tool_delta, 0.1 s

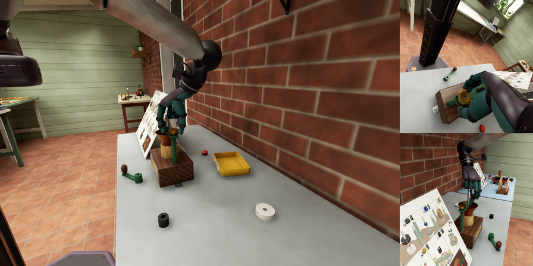R -88 159 540, 0 100 0, -90 0 44, 44, tips 15 17 124, 24 76 126, 6 76 126, -10 41 66, -22 40 59. Base. Camera 348, 0 31 95, 100 2 0

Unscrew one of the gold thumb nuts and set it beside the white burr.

R501499499500500573501t500500500r500500500l500500499 B500500500
